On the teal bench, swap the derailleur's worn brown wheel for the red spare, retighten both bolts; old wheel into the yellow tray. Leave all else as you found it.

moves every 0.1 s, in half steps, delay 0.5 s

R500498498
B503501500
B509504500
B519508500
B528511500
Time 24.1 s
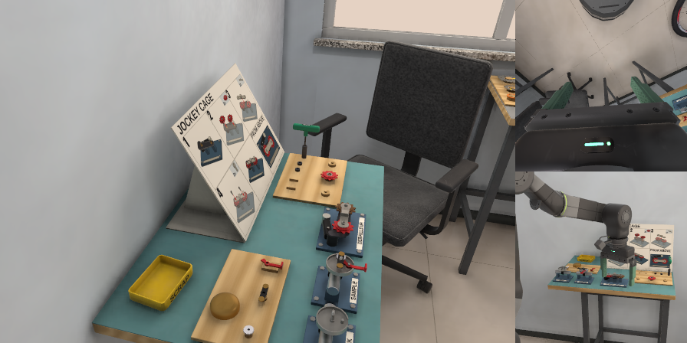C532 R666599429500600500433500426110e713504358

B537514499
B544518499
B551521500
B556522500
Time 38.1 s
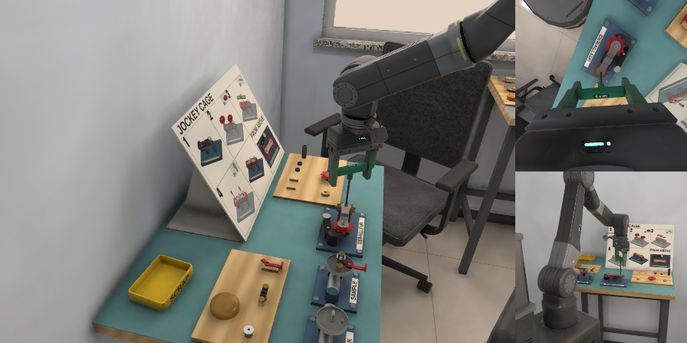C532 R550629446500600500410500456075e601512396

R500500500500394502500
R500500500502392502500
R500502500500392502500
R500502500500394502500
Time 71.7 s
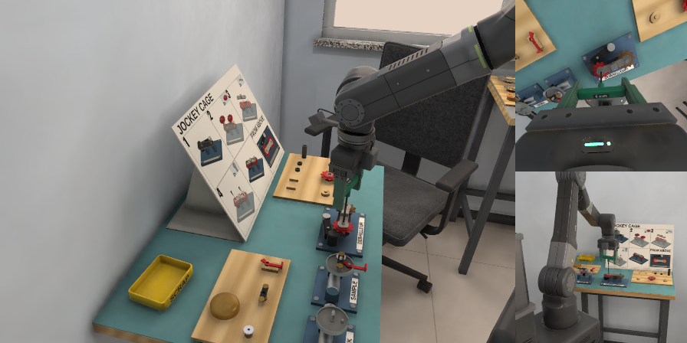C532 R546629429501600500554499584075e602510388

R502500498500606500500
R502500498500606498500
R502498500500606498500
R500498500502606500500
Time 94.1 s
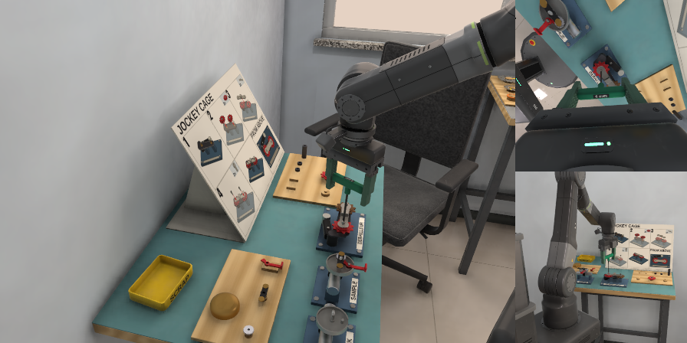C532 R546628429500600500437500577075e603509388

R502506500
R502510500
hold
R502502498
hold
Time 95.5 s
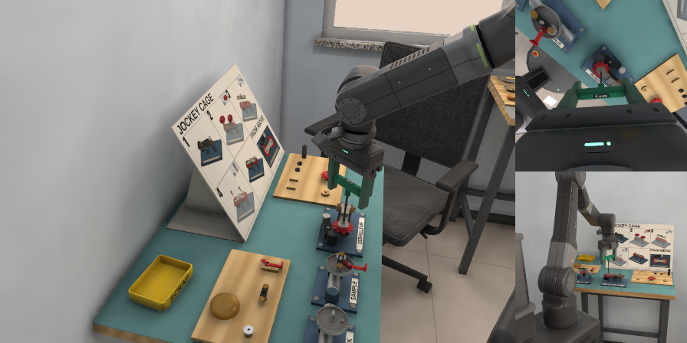C532 R546629429500600501433500574075e603509388

R502502500500392500500
R500502500500392500500
R500502500500392500500
R500502500500392502500
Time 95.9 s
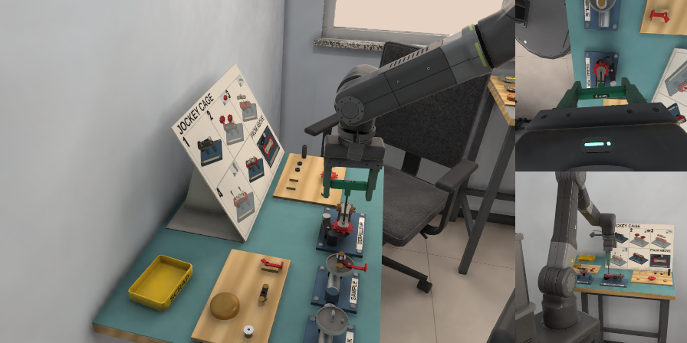C532 R546629429500600500400500502075e602510388

R500502500500390502500
R500502500500390502500
R500502498500392500500
R500502498500392502500
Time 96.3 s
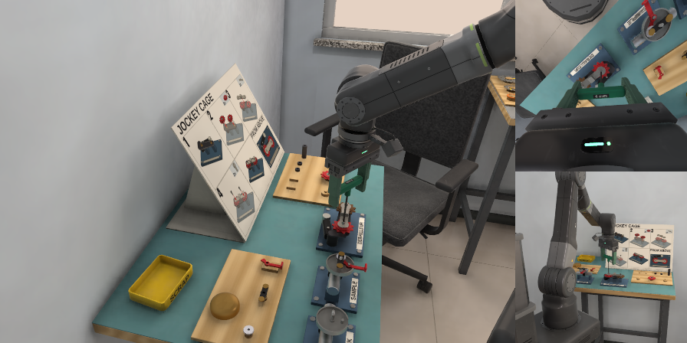C532 R546629429500600500431500428075e602509388

R500502498500392502500
R500502500500392502500
R500502498500390500500
R500502498500390500500
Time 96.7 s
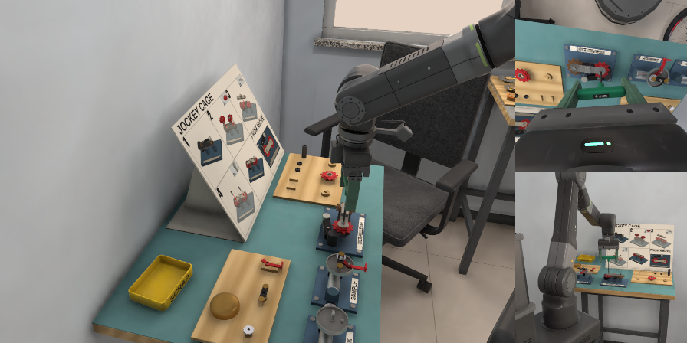C532 R546629429500600500506500400075e602509388

R500502498498392502500
R500502500498392502500
R500502498498392502500
R500502498500392502500
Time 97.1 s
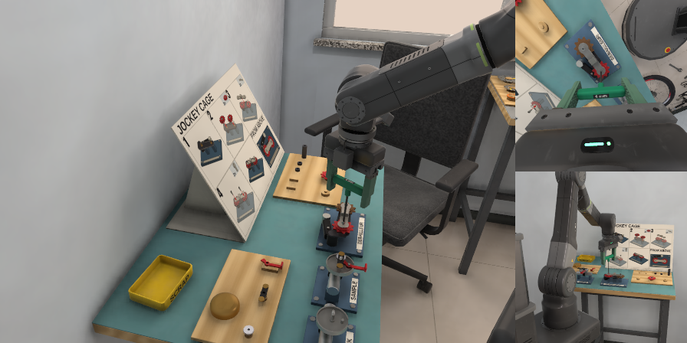C532 R546629429500600500576500435075e603509388

R500504498500392502500
R500504498500398500500
R502504498500436500500
hold
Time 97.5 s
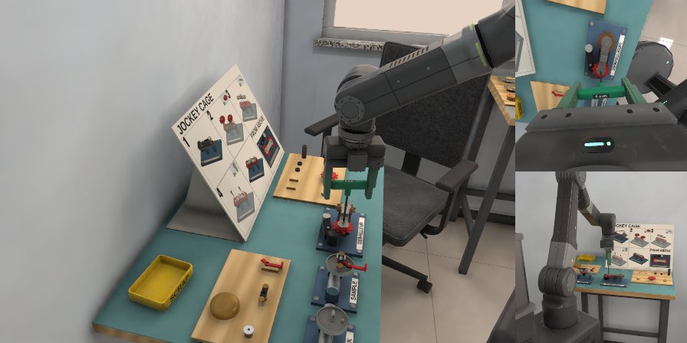C532 R546629429500600500599500512075e602509388

R502504498498496500500
hold
hold
R502496498
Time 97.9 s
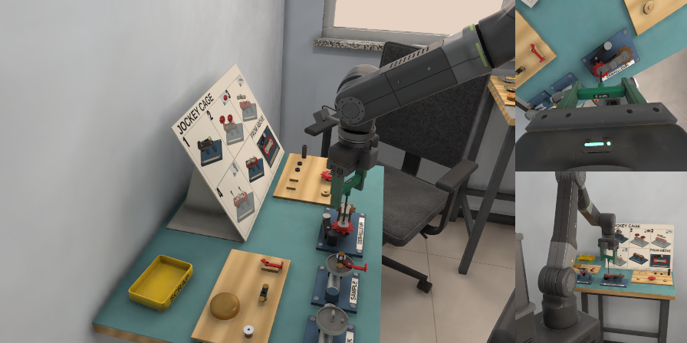C532 R546629429500600500561499579075e602509388

R502488502500502500500
R498478516500514500500
R496474536500526500500
R491480568500530500500
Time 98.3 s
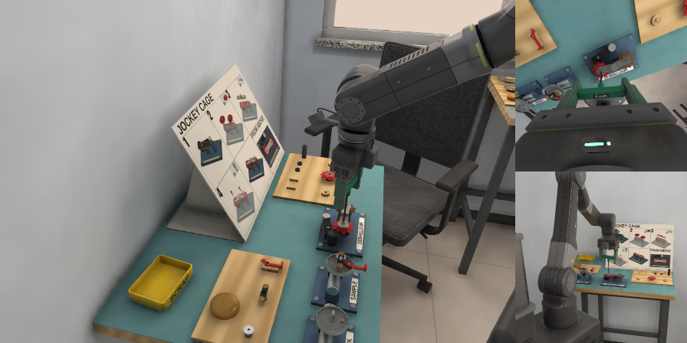C532 R546629429500600500553500585075e602509388

R489490594500532500500
R489496606500532500500
R488500608502532500500
R487500606502532500500
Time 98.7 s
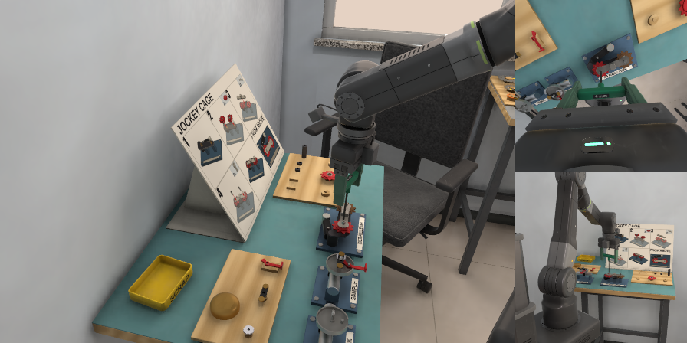C532 R546626431501600500557500582075e603509389

R487500606502532500500
R487500606502534500500
R487500606502534500500
R487500606500532500500
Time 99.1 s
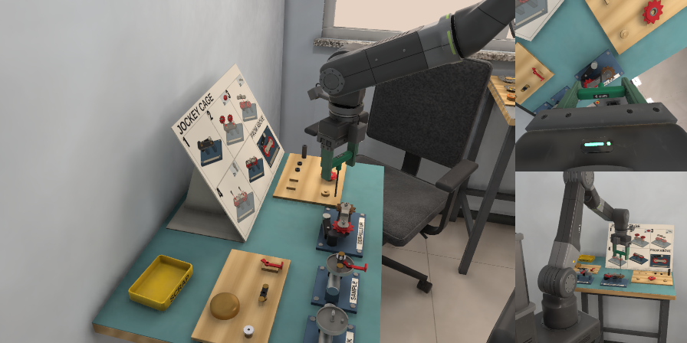C532 R543624449501600499575500566075e599513398

R489500606500532500500
R488500602502532500500
R489500594502532500500
R490502584502532500500
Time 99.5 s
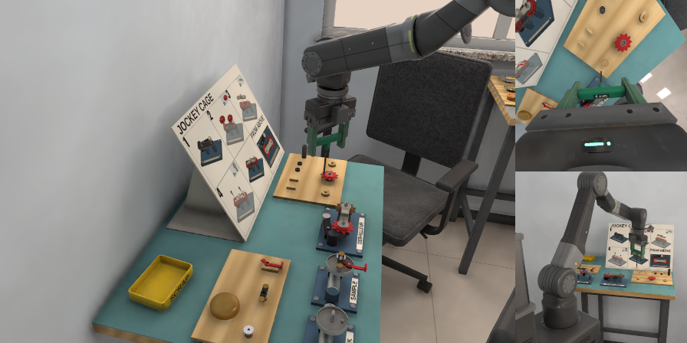C532 R540624473500600499589500545075e592521411

R491504576502532500500
R492506564502532500500
R495508552502532502500
R496514536500532500500
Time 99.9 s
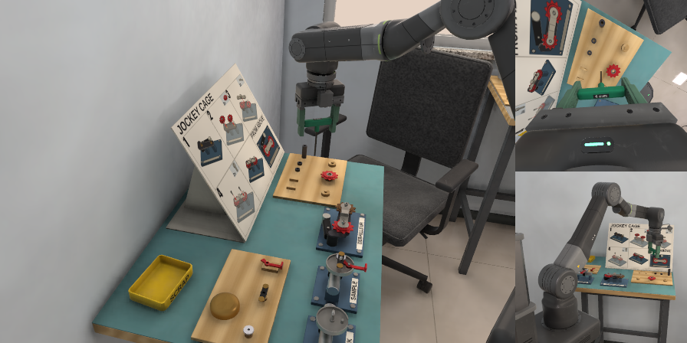C532 R537624497501600499598500522075e586533426

R497518522500530500500
R498516510502520500500
R502510502502508500500
R500504498500502500500
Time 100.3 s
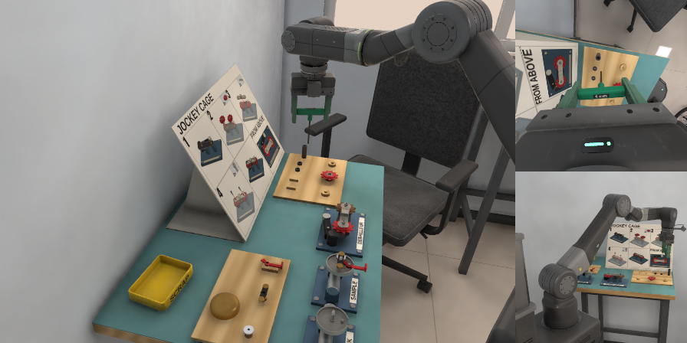C532 R535625514501600500600499497075e582546437

R500502498
hold
hold
hold
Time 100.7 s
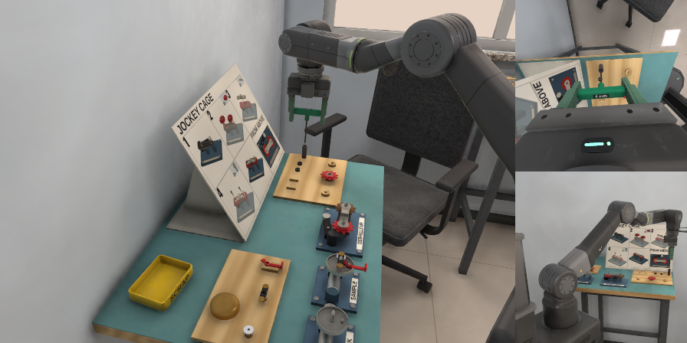C532 R534629520500600500597500476075e581553442

hold
hold
R500496498
hold
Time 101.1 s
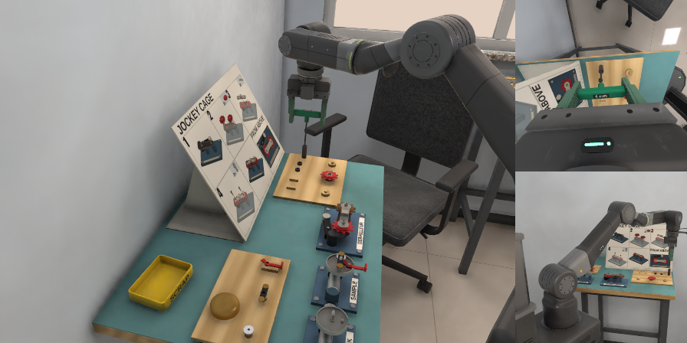C532 R534630520500600500597500476075e581554442

hold
hold
R501508496
R501516496
R500512498
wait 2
R502514498
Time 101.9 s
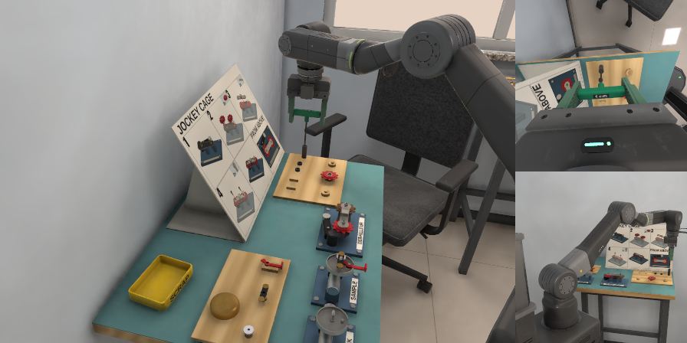C532 R534630520500600500597500476075e581554442

R502530498
R500534498
R500528498
R500520498
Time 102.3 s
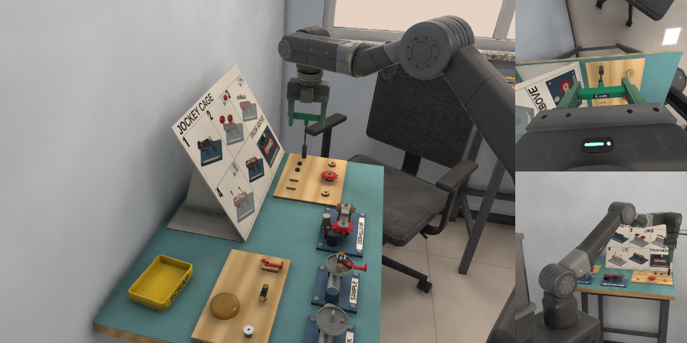C532 R534632520500600500597500476075e580554442

R500512498
hold
hold
R500500498500500500525
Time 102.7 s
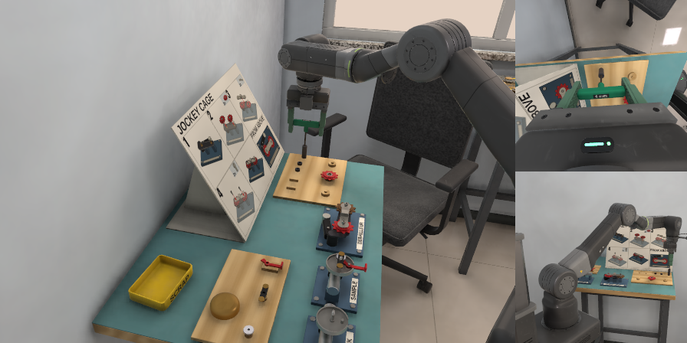C532 R534638520500600500597500476075e580556443

hold
hold
hold
hold
hold
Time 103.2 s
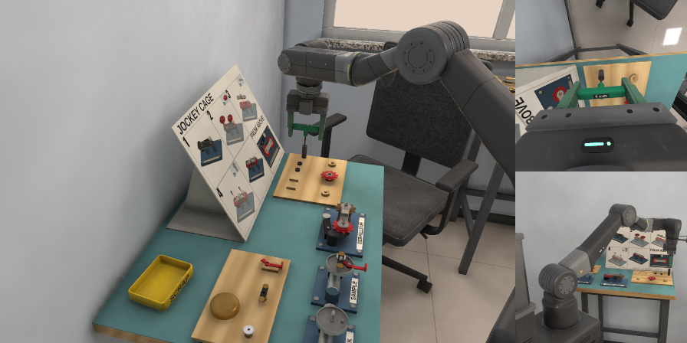C532 R534641520500600500597500476075e579557443

hold
hold
R502476498
R502454498
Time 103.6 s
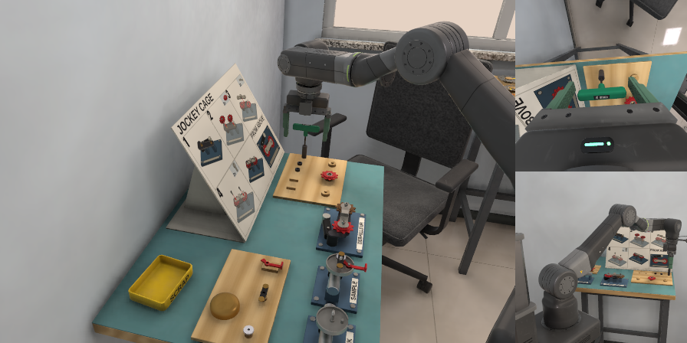C532 R534641520500600500597500476100e579557443

R500446498
R501450496500502500500
R502458492500514500500
R504468480500526500460
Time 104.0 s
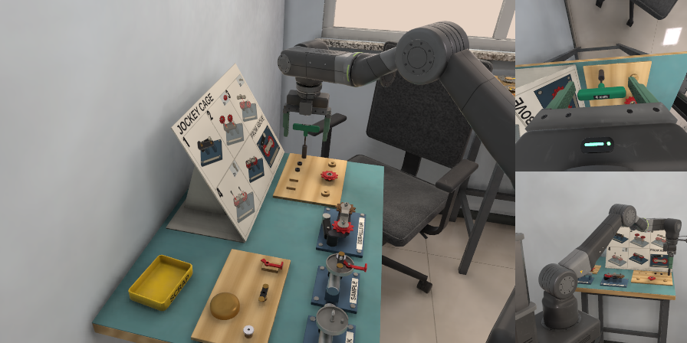C532 R534641520500600500597500476100e579557443

R508482453500536500460
R513492425500542500460
R517504405500544500500
R518512400500544500500
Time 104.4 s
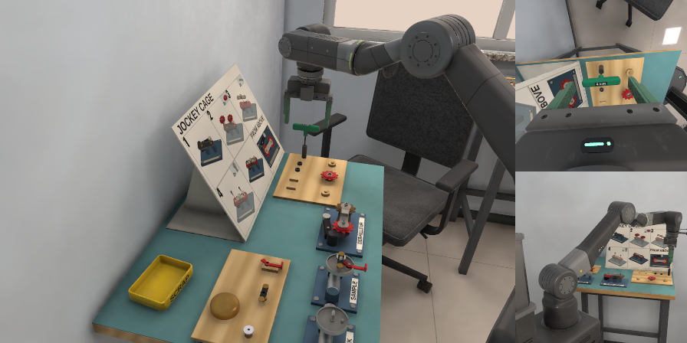C532 R534629520500600500596500474100e581554442

R519514398500544500500
R519516398500544498500
R519516398498544498500
R519516398498544500460
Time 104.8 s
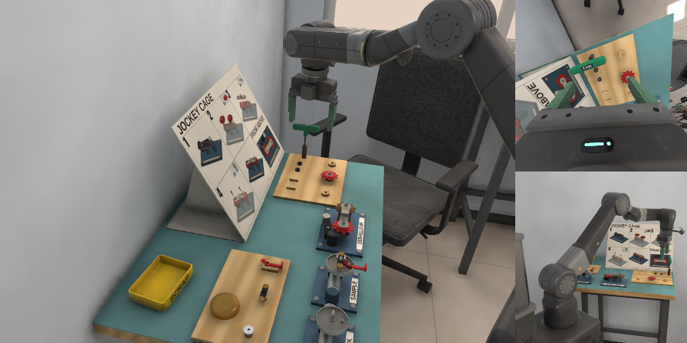C532 R536627508500600500585500447100e584543435

R519514398500544500468
R518514400500544500500
R517514405498546500500
R518514412498546500500
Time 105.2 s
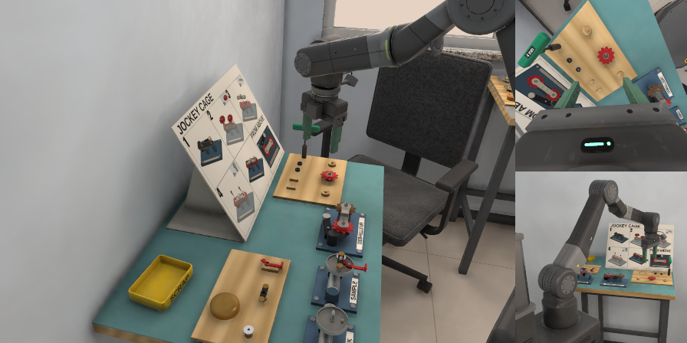C532 R540631485500600501563500422070e588529421

R515512421500544500500
R514510429500544500500
R512508439500544500500
R511506451500542500500
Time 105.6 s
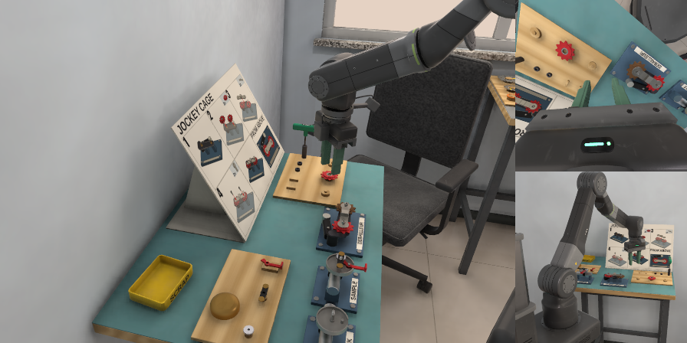C532 R543634463500600500533500405029e592520409

R509506461498536500500
R507504469498526500500
R505502477500514500500
R503500486
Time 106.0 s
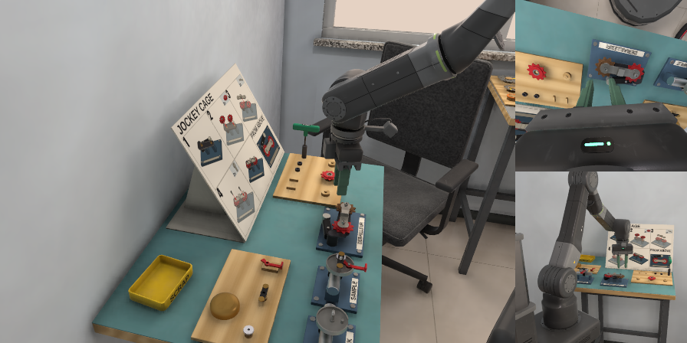C532 R546637447500600501499501400028e595516400

R504500493
hold
hold
hold
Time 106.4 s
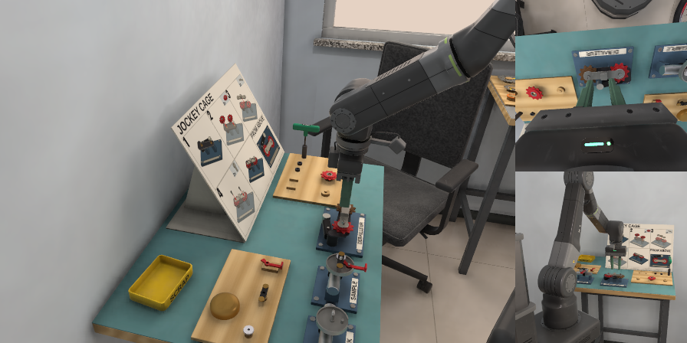C532 R548639439500600500475500403028e596514396

hold
hold
R502500500
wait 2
R502498500
hold
R502500500
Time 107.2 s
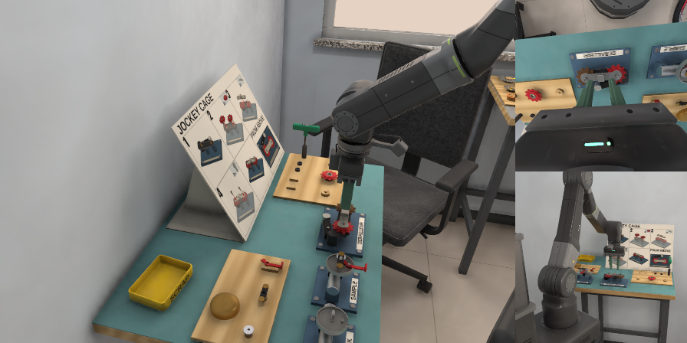C532 R548639438500600500474500403028e596513395

R502512498
R502524498
R500526498
R500522500
R502518500
R502514500
R502506498
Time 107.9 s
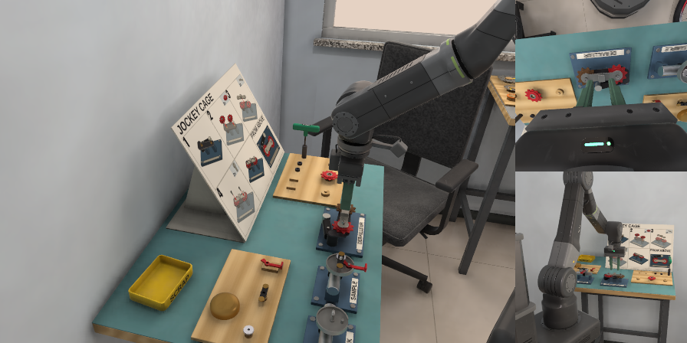C532 R548640438500600500474500403028e596514395

hold
hold
R502498498500500500472
hold
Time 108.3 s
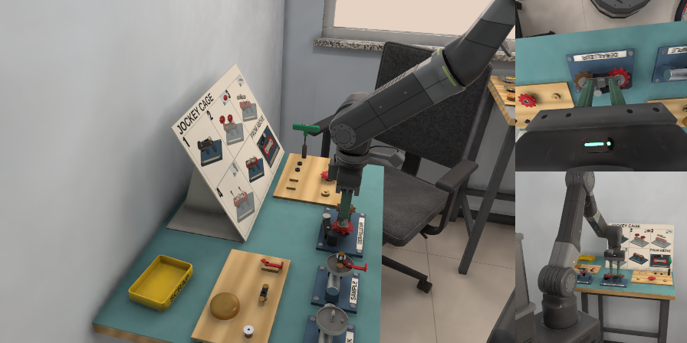C532 R548645438500600500474500403028e592516397

hold
hold
hold
hold
hold
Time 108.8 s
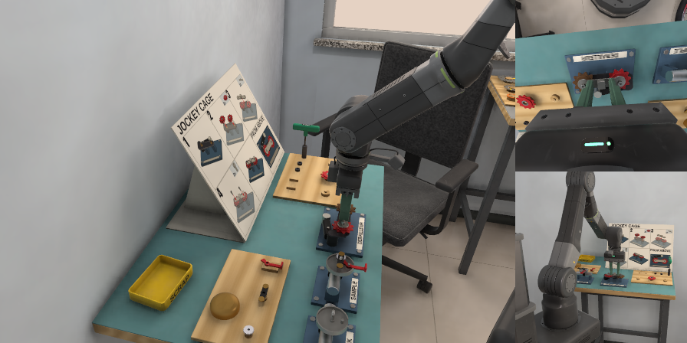C532 R548646438500600500474500403028e592517397

hold
R502492500
R502488500
R500490500
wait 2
R502498498
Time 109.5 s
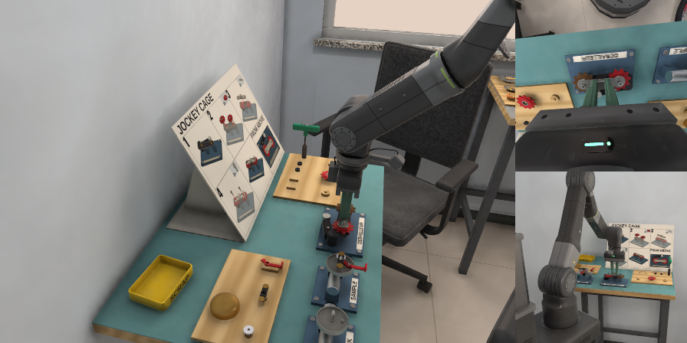C532 R548646438500600500474500403013e592517397

hold
R502488498
R502478500
R495472513
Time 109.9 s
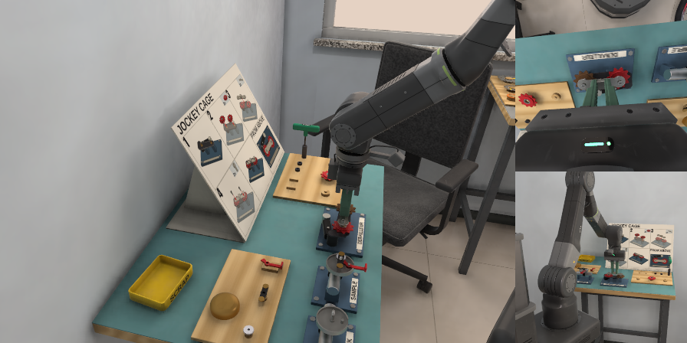C532 R548645438500600500474500403013e592516397

R483474531
R469484559
R455494582
R448502595
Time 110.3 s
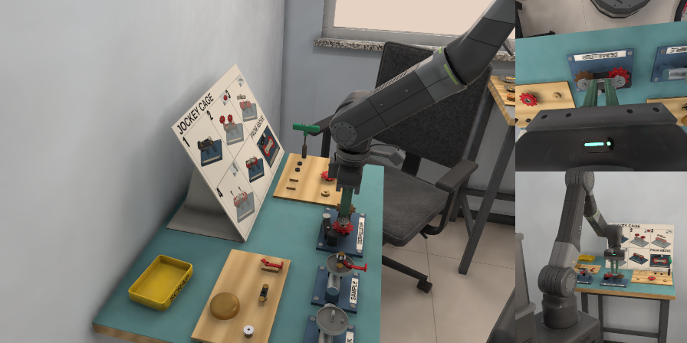C532 R548643438500600500474500403013e593516397

R448504597
R450506593
R453506590
R458514579
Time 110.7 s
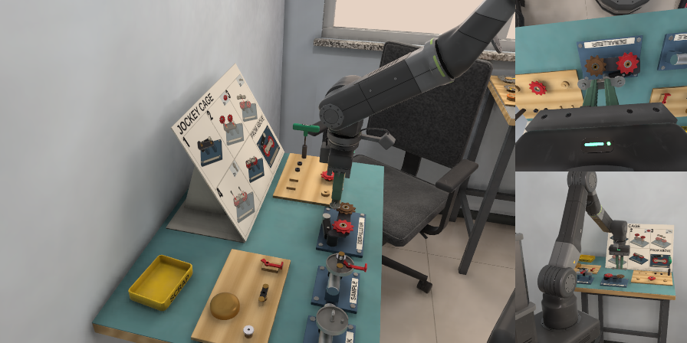C532 R543639447500600500474500403013e593516399

R465526566
R473536547
R483544531
R492542517
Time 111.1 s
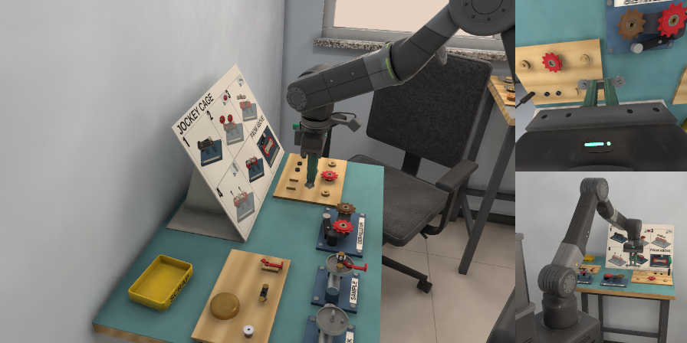C532 R531640468501600500474500403013e584527412

R499536506
R500526500
R500516498
hold
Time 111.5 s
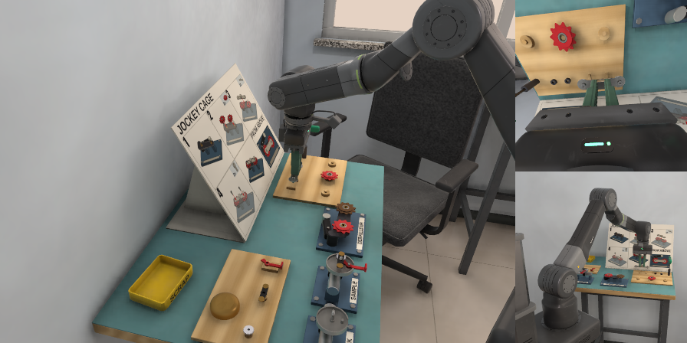C532 R524647482501600500474500403013e576539421

hold
hold
R502500498500500502513
hold
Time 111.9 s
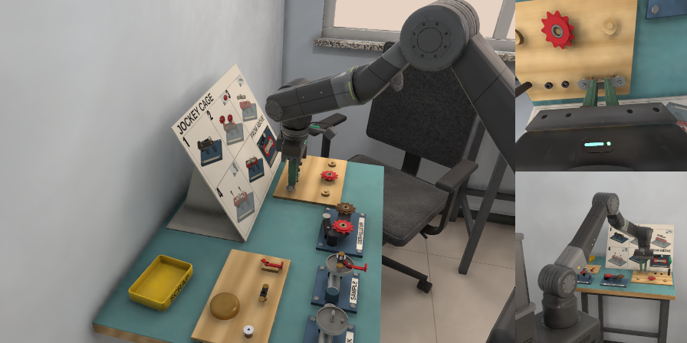C532 R523654483500600500474500403013e573544424

hold
hold
hold
hold
hold
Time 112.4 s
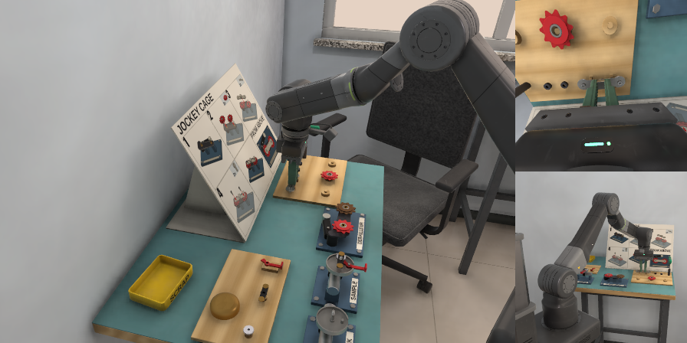C532 R523655483499600500474500403013e573544425

hold
R500488498
R500476498
R505462495
R511454488500500500532
R521454472
R533460454
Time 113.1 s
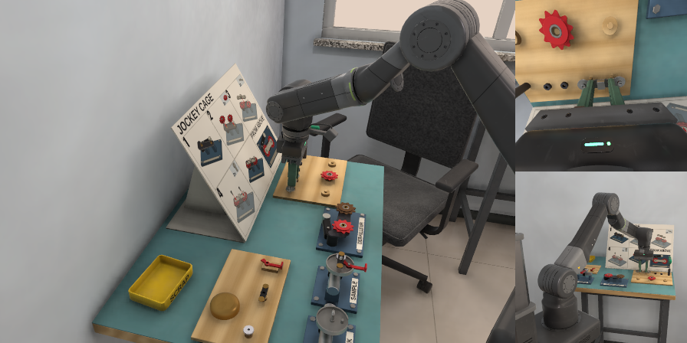C532 R523655483499600500474500403026e573544425

R547472437
R557484427
R558492425
R553496428
